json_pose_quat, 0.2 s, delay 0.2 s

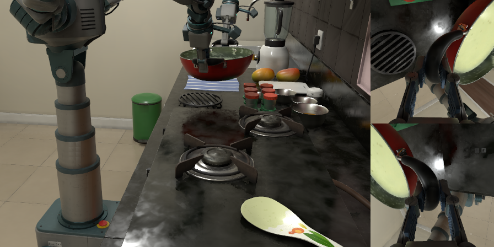R 481 -147 152, 8 49 -87, -13 -86 -49, 21. L 533 195 159, -7 -48 -87, -11 -86 49, 21. Base. Camera 547 -1209 392, -10 92 -37, 99 12 1
{"right": {"position": [0.481, -0.147, 0.152], "rotation": [0.255, -0.964, 0.072, -0.021], "gripper": 0.021}, "left": {"position": [0.533, 0.195, 0.159], "rotation": [0.252, 0.965, -0.062, -0.022], "gripper": 0.021}, "base": [0.000, 0.000, 0.000]}

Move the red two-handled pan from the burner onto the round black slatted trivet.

{"right": {"position": [0.482, -0.147, 0.155], "rotation": [0.255, -0.964, 0.077, -0.020], "gripper": 0.000}, "left": {"position": [0.533, 0.195, 0.162], "rotation": [0.252, 0.965, -0.074, -0.021], "gripper": 0.000}, "base": [-0.003, 0.098, -0.005]}
